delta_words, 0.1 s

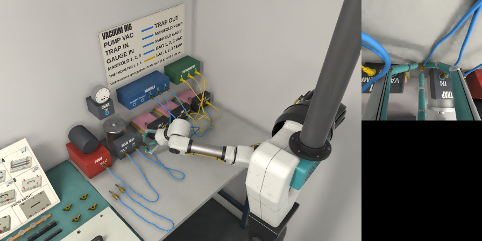R -167 1081 1108, -56 71 43, -81 -35 -47, 25, tips 0 -19 200, 16 10 200, -16 9 200. Base. Camera 1101, 0 64 77, 100 0 0

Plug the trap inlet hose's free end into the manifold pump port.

R left 6 away 1 cw 6 close 1t500500500i501500500m500500500 B500500500
